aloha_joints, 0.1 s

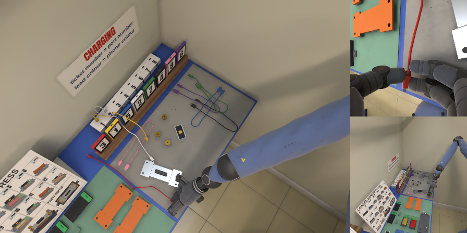R joints 36 123 -76 134 -10 4 -115, 425 -604 853, 56 24 -79, -59 -55 -59, 2, tips 0 -15 159, 15 10 160, -15 10 161. Torso joints 596. Base. Camera 427 -610 1880, -8 -35 -94, -98 19 1
[0.623, 2.154, -1.330, 2.338, -0.170, 0.067, -2.012, 0.01, 0.000, -0.015, 0.159, 0.015, 0.010, 0.160, -0.015, 0.010, 0.161, 0.596, 0.000, 0.000, 0.000]

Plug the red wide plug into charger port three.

[0.623, 2.154, -1.328, 2.338, -0.171, 0.067, -2.011, 0.07, 0.000, -0.021, 0.159, 0.015, 0.017, 0.160, -0.015, 0.019, 0.160, 0.596, 0.000, 0.000, 0.000]
